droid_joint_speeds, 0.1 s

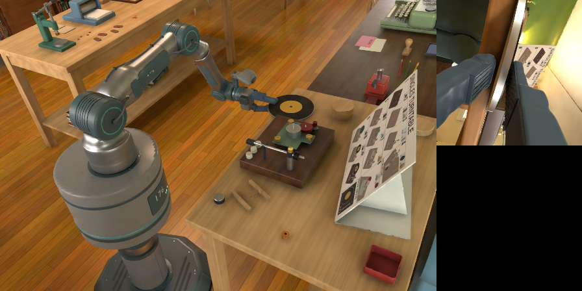R joints -69 75 79 -92 90 -116, 482 484 12, 95 -33 2, -2 1 100, 17. Torso joints 133. Base. Camera 663 -803 876, -25 73 -63, 97 24 -10

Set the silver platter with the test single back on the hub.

[0.01, 0.02, -0.03, -0.01, -0.01, -0.01, 0.84, 0.000, 0.000, 0.000, 0.00]
